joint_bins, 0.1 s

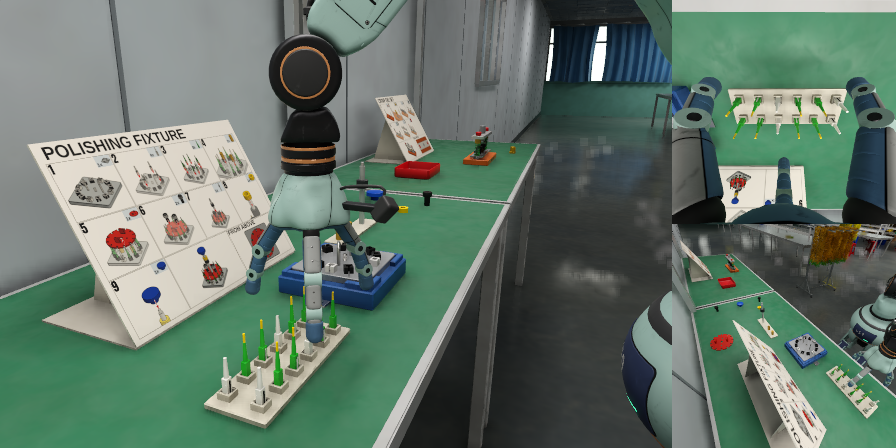R joints -22 24 108 -5 39 -34, 418 174 100, 0 0 -100, 51 86 0, 142, tips 0 -82 147, 71 41 147, -71 41 147. Torso joints 255. Base. Camera 174 649 347, 39 -88 -29, -91 -41 0

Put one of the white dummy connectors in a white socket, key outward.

129 129 126 128 129 127 255 128 133 128 124 126 128 132 126 128 128 128 128 128
